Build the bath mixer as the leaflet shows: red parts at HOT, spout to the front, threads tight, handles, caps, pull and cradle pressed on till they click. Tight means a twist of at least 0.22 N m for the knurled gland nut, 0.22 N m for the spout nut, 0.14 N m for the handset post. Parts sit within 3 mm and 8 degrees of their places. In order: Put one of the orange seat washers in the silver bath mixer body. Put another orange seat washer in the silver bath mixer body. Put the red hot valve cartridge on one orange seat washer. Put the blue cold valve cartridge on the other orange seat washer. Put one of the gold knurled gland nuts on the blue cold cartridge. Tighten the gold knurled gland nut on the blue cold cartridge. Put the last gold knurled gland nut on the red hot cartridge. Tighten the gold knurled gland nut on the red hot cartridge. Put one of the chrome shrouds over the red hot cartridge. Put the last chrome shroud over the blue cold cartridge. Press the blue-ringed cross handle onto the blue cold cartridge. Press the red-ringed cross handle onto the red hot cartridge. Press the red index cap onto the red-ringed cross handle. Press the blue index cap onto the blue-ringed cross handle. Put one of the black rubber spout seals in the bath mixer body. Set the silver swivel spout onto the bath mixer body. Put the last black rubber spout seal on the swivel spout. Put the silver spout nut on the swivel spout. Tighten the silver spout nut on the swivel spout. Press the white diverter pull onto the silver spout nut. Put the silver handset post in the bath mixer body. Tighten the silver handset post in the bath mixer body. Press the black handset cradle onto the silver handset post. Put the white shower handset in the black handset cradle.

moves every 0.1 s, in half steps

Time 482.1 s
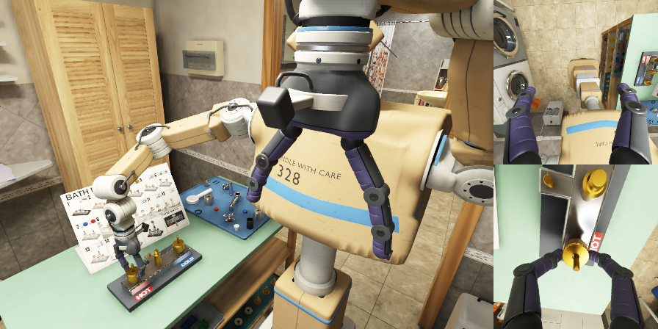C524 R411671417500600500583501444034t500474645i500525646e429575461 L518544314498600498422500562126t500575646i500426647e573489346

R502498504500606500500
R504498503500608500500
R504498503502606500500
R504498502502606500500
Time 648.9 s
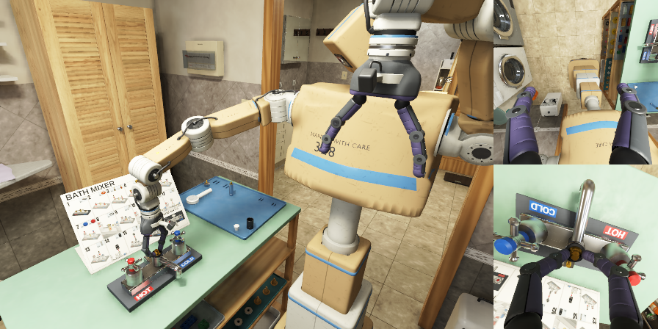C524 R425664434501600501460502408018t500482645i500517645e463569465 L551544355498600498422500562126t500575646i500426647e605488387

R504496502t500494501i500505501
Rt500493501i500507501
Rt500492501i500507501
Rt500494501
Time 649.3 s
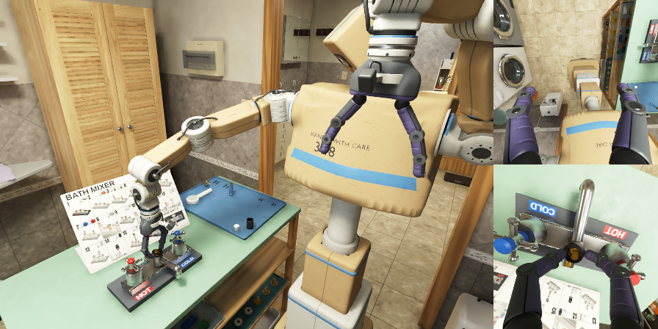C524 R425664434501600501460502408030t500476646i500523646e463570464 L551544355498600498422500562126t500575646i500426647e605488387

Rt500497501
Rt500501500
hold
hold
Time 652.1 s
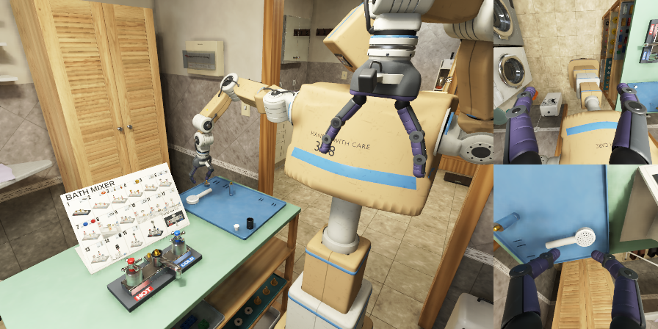C524 R445655553486596523417501444050t500467646i500533646e488544549 L551544355498600498422500562126t500575646i500426647e605488387

R505510610507514505500e515506510
R505510612506514503500
R505512612506512503500
R503512612507514505500
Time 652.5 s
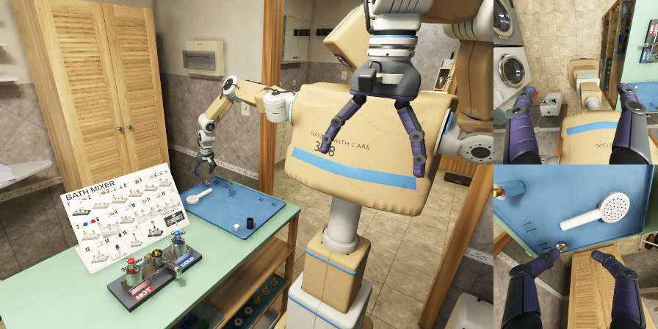C524 R446658577486595529412502452050t500467646i500533646e490546551 L551544355498600498422500562126t500575646i500426647e605489387

R501510595505512505500
R500506572504508504500
R500502554504506502500e500532500 Le496500502
R498498551504506504500e524550513
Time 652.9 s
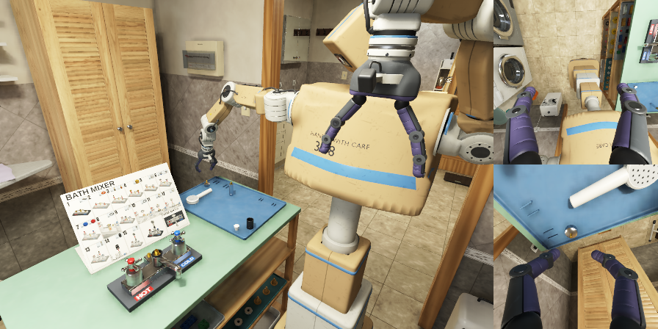C524 R445660593486594532409501458050t500467646i500533646e489552550 L551544355498600498422500562126t500575646i500426647e605489387

R501502546504506504500e532566516
R507504541504506502500e521562506
R507502527502504500500e506546497
R505498511e498522496
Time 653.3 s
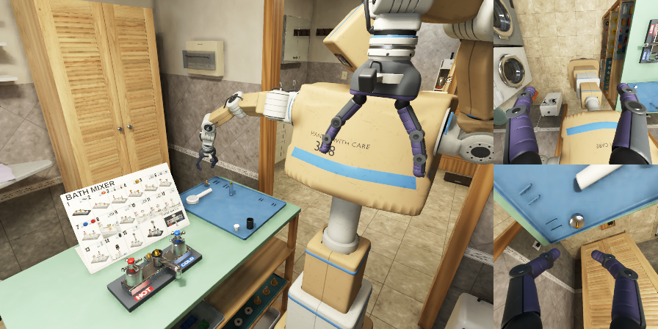C524 R445661601486593534408501461050t500467646i500533646e494564552 L551544356498600498422500562126t500575646i500426647e605489387

hold
hold
hold
R504496498
L504500502
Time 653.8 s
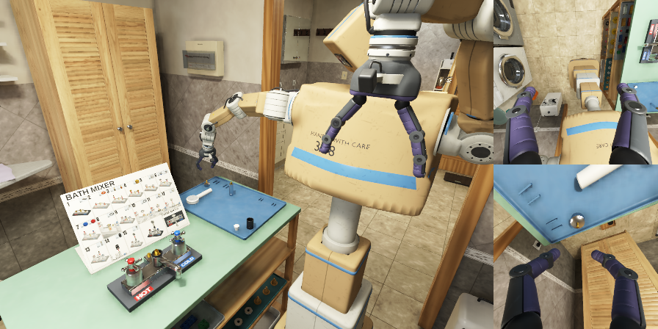C524 R445661601486593534408501461050t500467646i500533646e494564552 L551544355498600498422500562126t500575646i500426647e605489387

R504504498e498514498 L504510502e510504503
R504520498e500534498 L504524500e521516504
R504538498e498552496 L506540499e516532502
R504546500e497560494 L506548501e508540497
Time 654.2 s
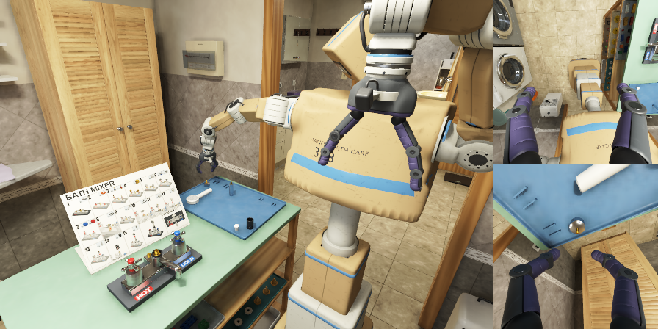C524 R445668600486593534408501461050t500467646i500533646e495570552 L551551355499600498422500562126t500575646i500426647e608492386

R502546500e497560494 L502548502e502542496
R504542500e498554496 L502544500e500542498
R504532500e500546498 L504534500e498540504
R504520500e502534502 L506520501e495538509
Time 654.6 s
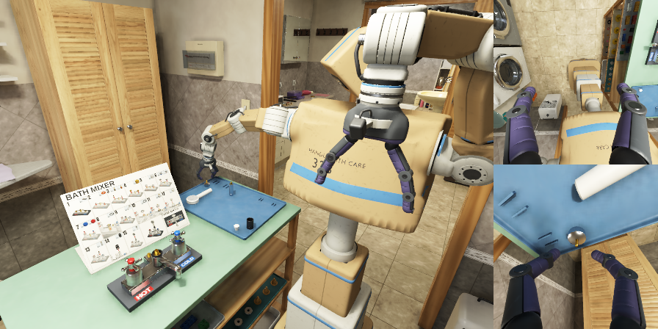C524 R445677600486593534408501461050t500467646i500533646e495581552 L551560355499600498422500562126t500575646i500426647e609501386

Re502518502
hold
L504498500
hold
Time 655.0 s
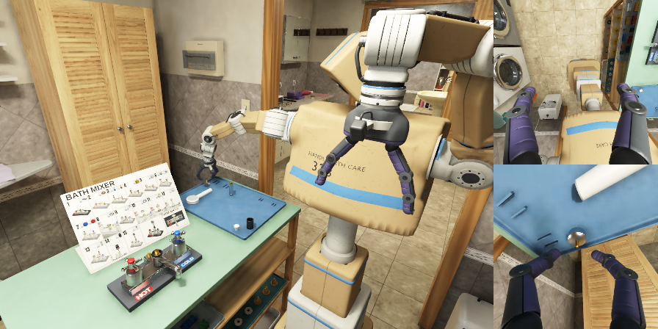C524 R445677601486593535408501461050t500467646i500533646e496583552 L551561355498600498422500562126t500575646i500426647e608503387

hold
R506508497
R506520497
R506530499e490538483
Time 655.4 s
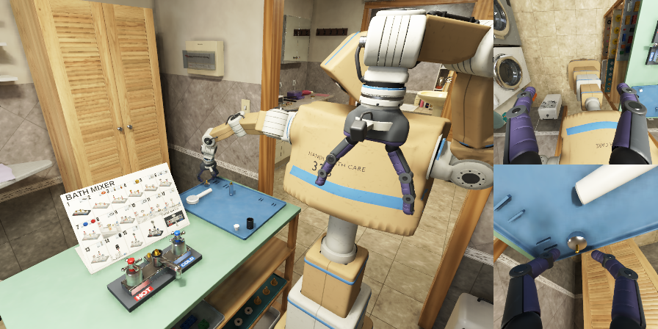C524 R445681600486593534408501461050t500467646i500533646e495585551 L551561355498600498422500562126t500575646i500426647e608503387

R504534500t500504500i500496500e487548477
R504530500t500504499i500495499e487544475
R504520498t500503500i500497500e488532479
R506510497t500505499i500494499
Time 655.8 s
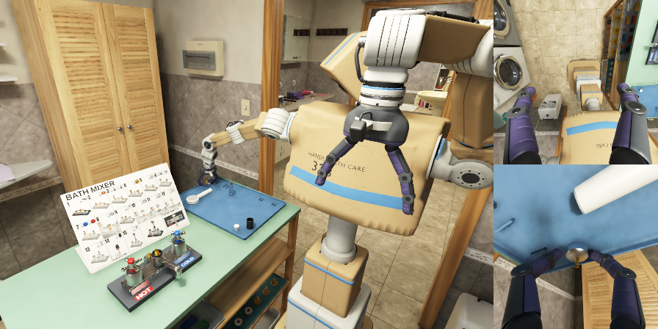C524 R445687600486593534408501461042t500471646i500529646e493593547 L551561355498600498422500562126t500575646i500426647e608503387

Rt500499500i500501500
Rt500500501i500500501
Rt500505501i500496501
Rt500501500i500498500
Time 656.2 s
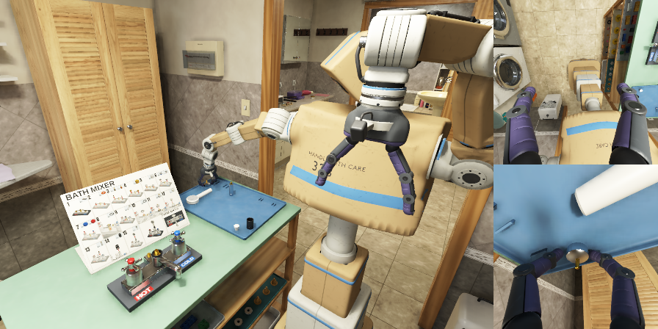C524 R445687600486593535408501461039t500473647i500528647e493594547 L551561355498600498422500562126t500575646i500426647e608503387

Rt500507498i500489498
Rt500513496i500481495
R504498500t500513496i500479494
Rt500512496
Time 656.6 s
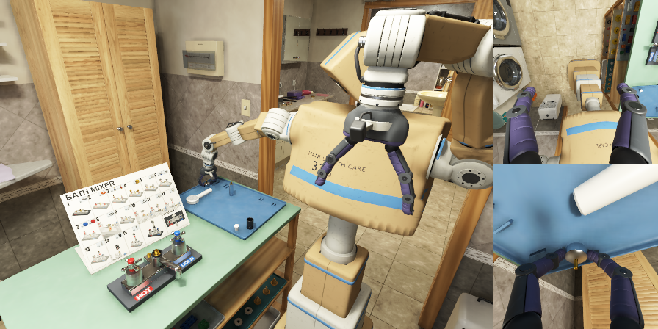C524 R445687600486593534408501461030t500477645i500523646e493594547 L551561355498600498422500562126t500575646i500426647e608503387

hold
Rt500512497
hold
Ri500482494
hold
R506494497
R505480495
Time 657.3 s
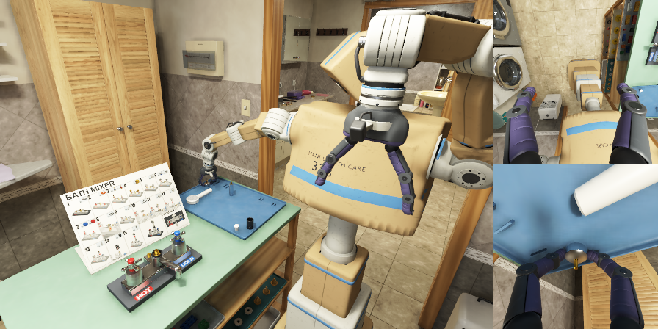C524 R445687600486593534408501461030t500477646i500524646e493594547 L551561355498600498422500562126t500575646i500426647e608503387

R505462489t500509497i500484496e527478527
R506452463498494500500t500505498i500490498e548470535
R506450433498486500500
R506456411500482500500t500507498i500488497
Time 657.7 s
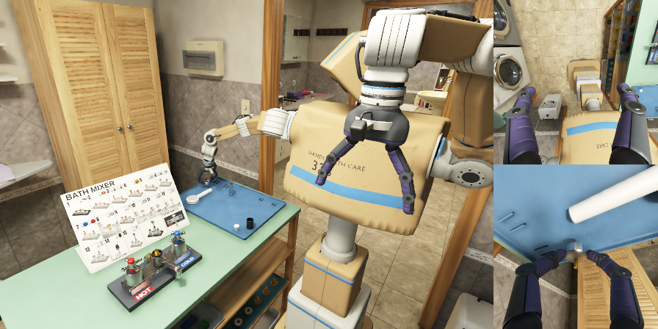C524 R446678590484593533411501455031t500476646i500523646e503587554 L551561355498600498422500562126t500575646i500426647e608503386

R506464395500478500500t500509497i500487496
R505470391498478500500t500511497i500485495
R503472391498478500500t500512496i500483494
R501472391498476500500t500512496i500482494
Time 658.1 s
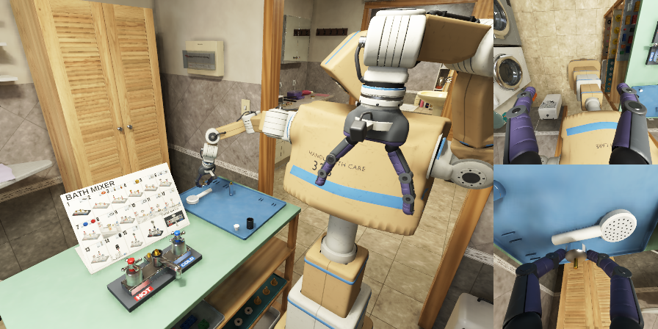C524 R446672568479593531419501441030t500477645i500523646e510584558 L551561355498600498422500562126t500575646i500426647e608503386

R503470387498476500500
R501468385498476500500t500512496
R499468387500476498500e448470490
R499470389500476498500e429450482
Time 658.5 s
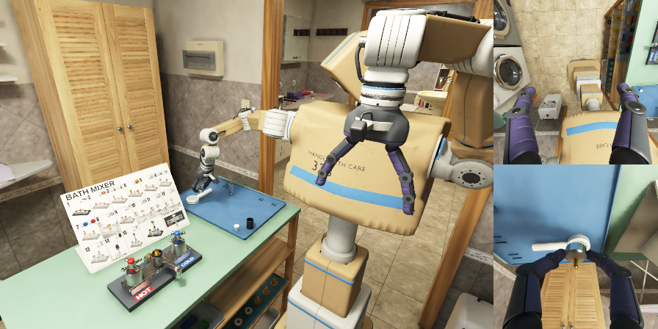C524 R445665544473592527431501428030t500477645i500523646e505580557 L551561355498600498421500562126t500575646i500426647e608503386

R499472389498476498500e425448475
R497474388498476498500e417454463
R493476392498476498500e418464453
R491474388498476498500e417472441
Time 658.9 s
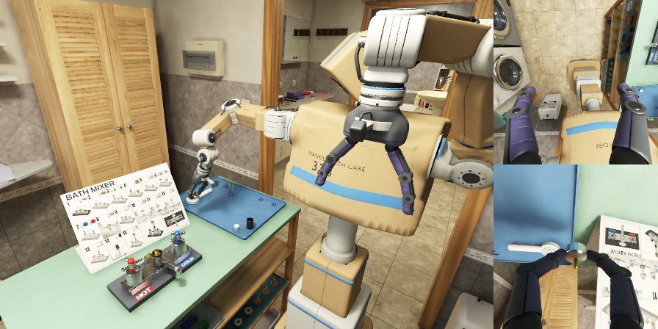C524 R443660520469593521445501416030t500477645i500523646e488570549 L551561355498600498422500562126t500575646i500426647e608503387

R489474393500476498500
R489474393500476500500
R491474392500476500500
R489474391500476500500
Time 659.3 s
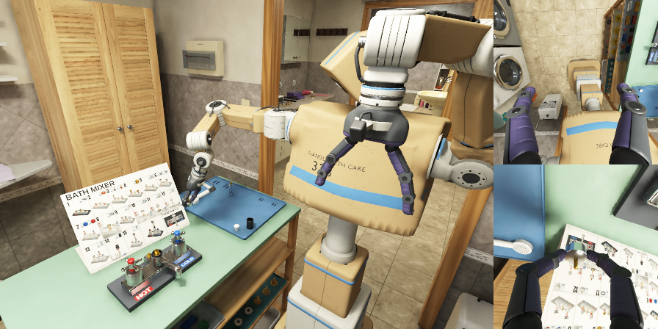C524 R441655496466593515461501408030t500477645i500523646e473569535 L551561355498600498422500562126t500575646i500426647e608503387

R485474389500474500500
R483476391500474500500e452492417 Le494502503
R481476389500474500500e457484410
R479472390498474500500e465472411
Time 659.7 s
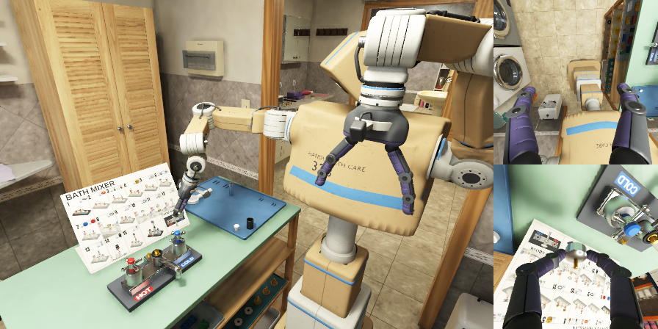C524 R436651472464593509479501402030t500477645i500523646e462568517 L551561355498600498422500562126t500575646i500426647e609503387

R481474389498474500500e473460410
R475474392500474500500e479462410
R469474391500474500500e486472413
R470476395498472500500e493480422 Le492506501
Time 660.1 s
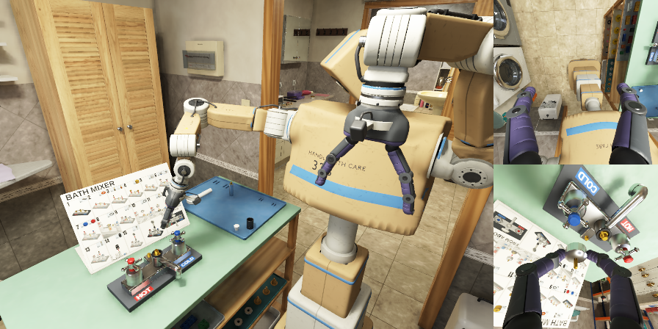C524 R430646448464593502498501400030t500477645i500523646e457560498 L551561355498600498422500562126t500575646i500426647e609502386

R470478401498472502500
R479494428498480502500
R491514459498490500500
R498522484
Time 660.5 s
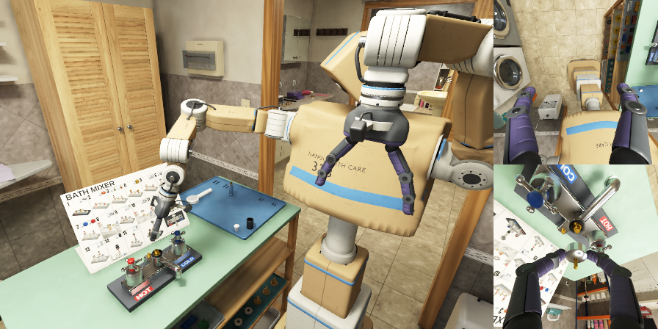C524 R425647435464593497510501401030t500477645i500523646e457559486 L551561355498600498422500562126t500575646i500426647e609503387

R502516496
R504508502
hold
hold
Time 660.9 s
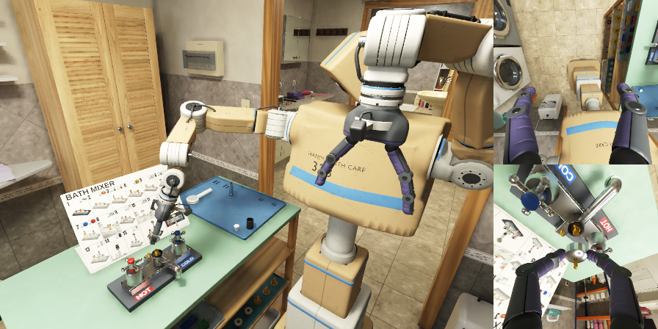C524 R426650435463593497511501401030t500477645i500523646e457561485 L551561355498600498422500562126t500575646i500426647e609503387

R504496500
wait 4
R502496502
R502496500
R502496500
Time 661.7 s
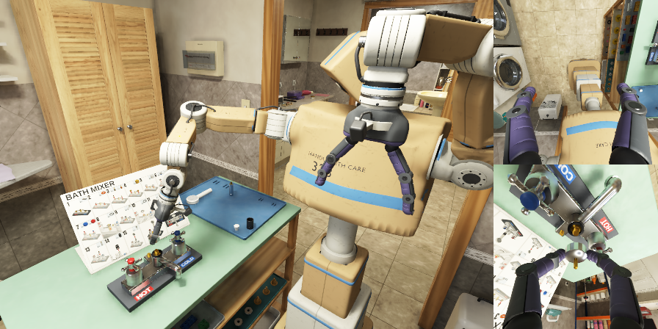C524 R425650435463593497510500401030t500477645i500523646e457561485 L551561355498600498422500562126t500575646i500426647e609503387

hold
hold
R502508500
R502522500
R504534500
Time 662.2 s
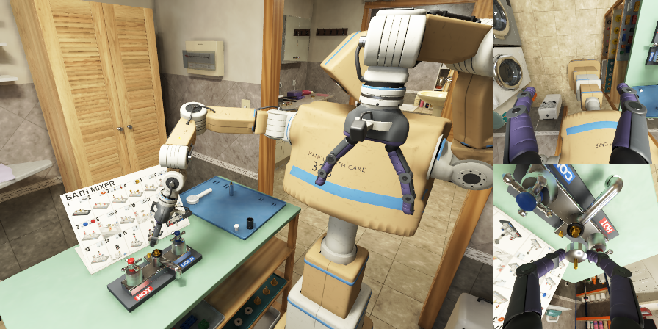C524 R425652434464593497510500401030t500477645i500523646e457562485 L551561355498600498422500562126t500575646i500426647e609503387

R504536500
R504528502
R504516502
R504504502
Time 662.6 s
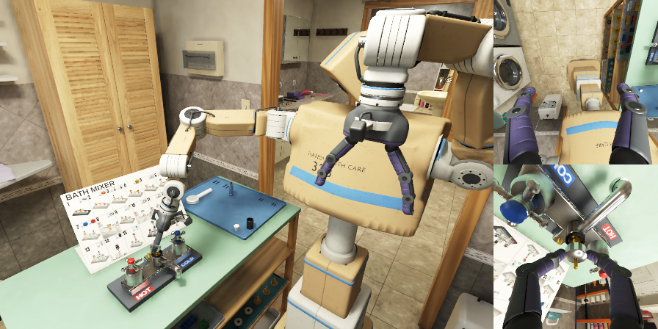C524 R425659434464593497510501401030t500477645i500523646e457566483 L551561355498600498422500562126t500575646i500426647e609503387

hold
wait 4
R504496502
R502500502
R502504502
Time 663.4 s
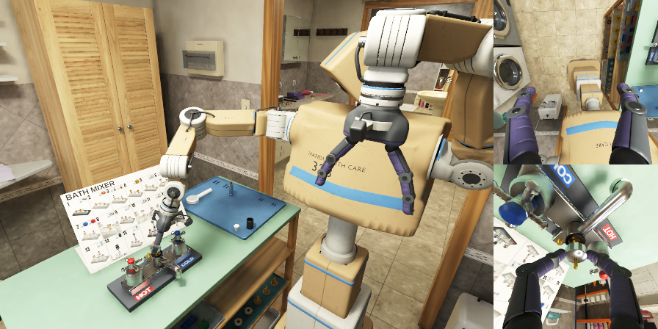C524 R425660435463593497510500401030t500477645i500523646e456566483 L551561355498600498422500562126t500575646i500426647e609503387

R502508502
R504508502
R504506502
R502506502
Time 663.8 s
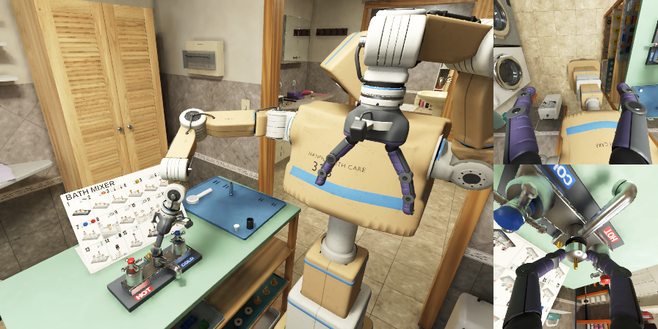C524 R425662435463593497510501401030t500477645i500523646e457568483 L551561355498600498422500562126t500575646i500426647e609503387

R502504502
R502494500
hold
hold
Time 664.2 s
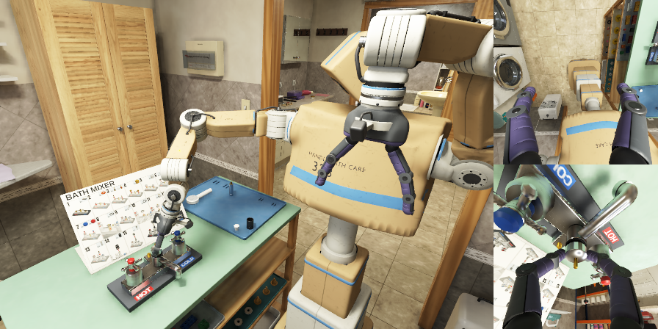C524 R425662435464593497510501401029t500477645i500523646e457568483 L551561355498600498422500562126t500575646i500426647e608503387

hold
hold
hold
R500496500500496500500t500509497i500487496
R502498500500490500500t500502499i500496499
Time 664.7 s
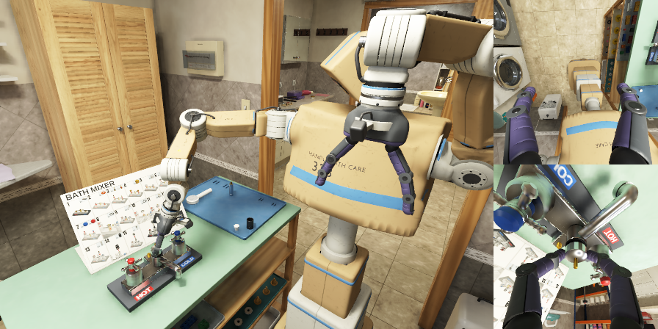C524 R425662435464593496513501401030t500477645i500523646e457568483 L551561355498600498422500562126t500575646i500426647e609503387

R502498502500474500500t500499500i500501500
R500498504502456498500t500497500i500504500
R500498504503428494500t500495500i500506500
R502496504505402491500t500494500i500506500
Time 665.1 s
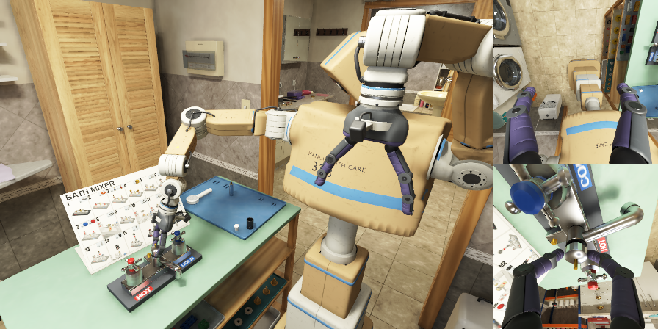C524 R425663435471594484551501414039t500472646i500528646e456568491 L551561355498600498422500562126t500575646i500426647e609503387

R500494504505390491500
R498494502507388493500
R498494500507386495500
R500496498508388497500e497504460
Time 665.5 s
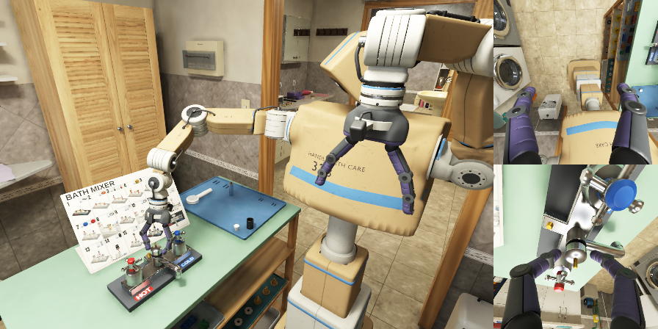C524 R425663435494597475598501479046t500469646i500531646e456567494 L551561355498600498422500562126t500575646i500426647e609503387

R500496500510388501500
R500496498510386503500e501510421
R500494498508386503500
R504498498509386505500e513522404
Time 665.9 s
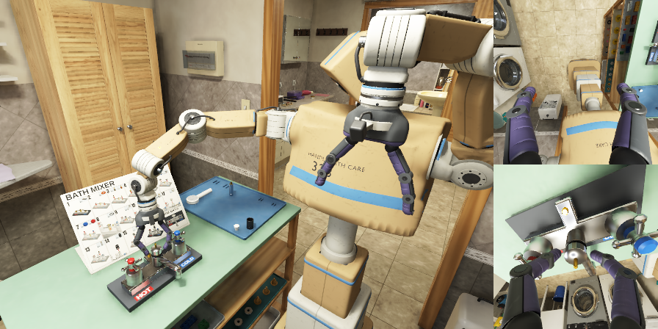C524 R425663435511598484581501558046t500469646i500531646e457568480 L551561355498600498422500562126t500575646i500426647e609503387

R504494498507388509500e518524409
R508498499507388509500e522524417
R506496499505386509500e524514431
R506496499503388510500e518508452
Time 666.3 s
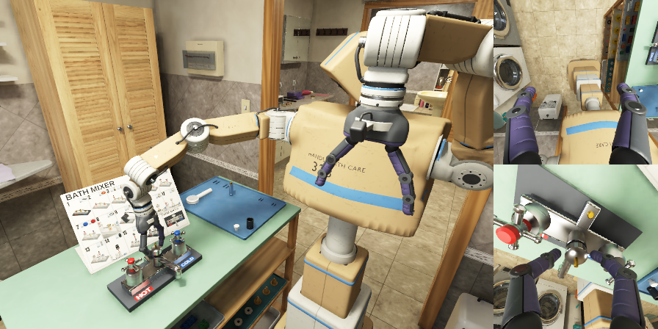C524 R425663435512599497513501599046t500469646i500531646e461571465 L551561355498600498422500562126t500575646i500426647e609503387

R506494499499388512500e508500481
R508496501497388512500
R506496503495388511500
R506498503495390509500
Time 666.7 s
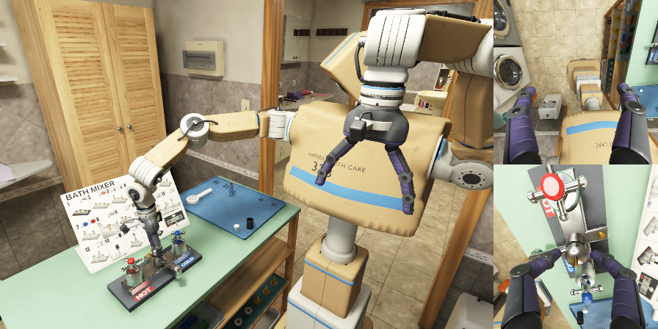C524 R425663435504600502435501576046t500469646i500531646e460568466 L551561355498600498422500562126t500575646i500426647e609503387

R506496501495392507500t500503500i500494499
R506496501493398505500i500497500
R504496502494436503500t500504499i500493499
R504496502498474500500t500500501i500500501
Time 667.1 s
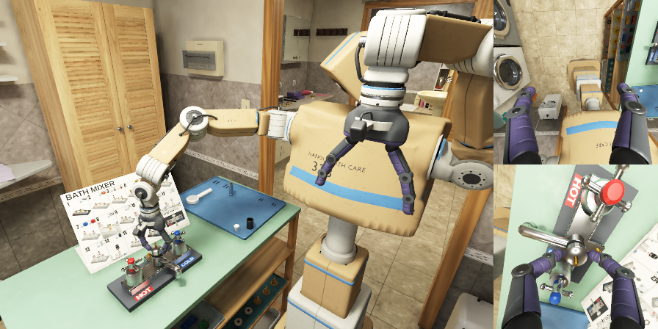C524 R425663435500600499404501526037t500472645i500526646e459563469 L551561355498600498422500562126t500575646i500426647e609503387

hold
Rt500499501i500502501
R504496502t500505500i500496500
R504496504498506500500t500511500i500495500
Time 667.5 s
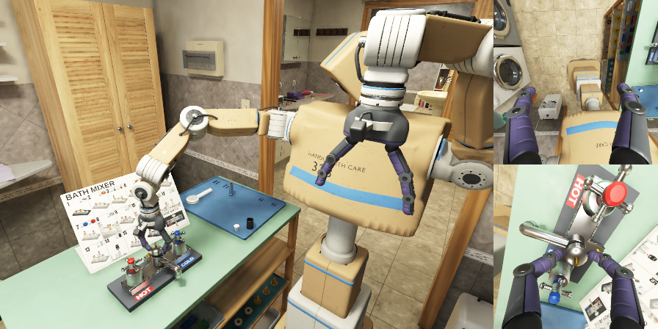C524 R425663435501600499403501526036t500474646i500526647e459562469 L551561355498600498422500562126t500575646i500426647e609503387

R502496502498514500500t500506500i500495500
R504496502500528500500t500501500i500499500
R504498502502546500500t500508497i500487496
R504498500500572500500t500518493i500474490
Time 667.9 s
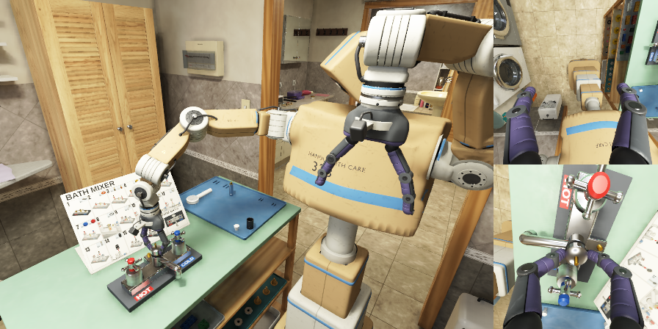C524 R426663435501600499414501550030t500477646i500524647e459563470 L551561355498600498422500562126t500575646i500426647e609503387

R504496500500596500500t500525489i500465483
R504496500500608500500t500523490i500466484e498532500
R504496502500608500500t500524490i500465484
R504494502500610500500t500523490
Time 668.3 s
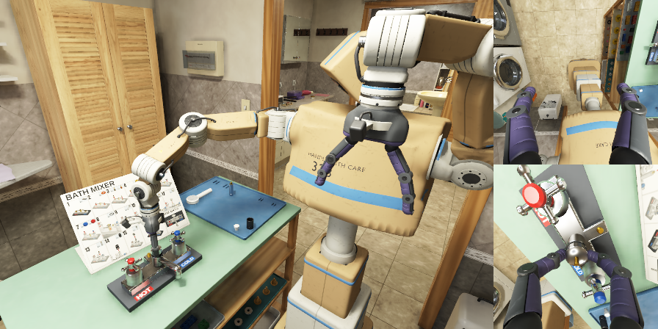C524 R426663435500600499474501597028t500478646i500523646e458568472 L551561355498600498422500562126t500575646i500426647e609503387

R504494502500610500500
R504494502500610500500
R504494502500610500500
R504494502502608500500
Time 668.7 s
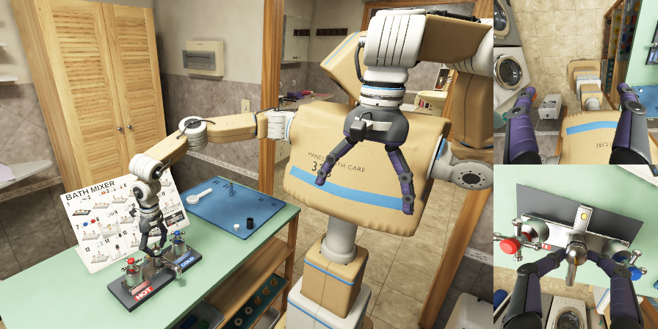C524 R425663435499600499552501585028t500478646i500523646e458572472 L551561355498600498422500562126t500575646i500426647e609503387

R504494502502608500500
R506494499500610502500e501504492
R506494499500608502500
R506494499500608500500e503498488
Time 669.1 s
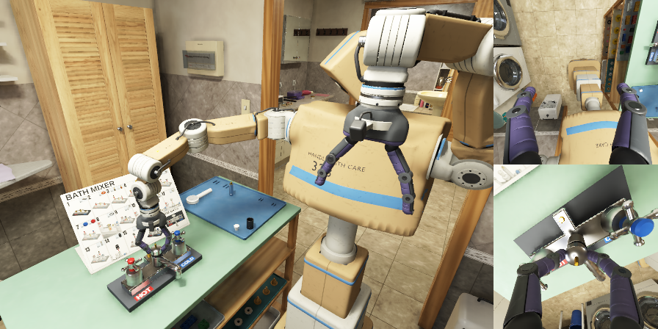C524 R425663434499600501598501521028t500478646i500523646e459573472 L551561355498600498422500562126t500575646i500426647e609502387

R506494499500610500500
R506494499500608500500e503502490
R506494499498610500500
R506494499498610500500e499498494
